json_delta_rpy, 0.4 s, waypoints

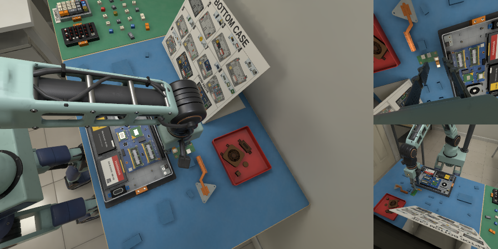R 534 -148 62, -1 1 -100, -100 8 1, 44. Camera 451 -280 632, 24 30 -92, 89 -45 8

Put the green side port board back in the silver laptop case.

{"arm": {"position": {"x": 26.2, "y": -22.6, "z": -28.3}, "rotation": {"roll": -0.3, "pitch": -0.5, "yaw": 0.0}}}
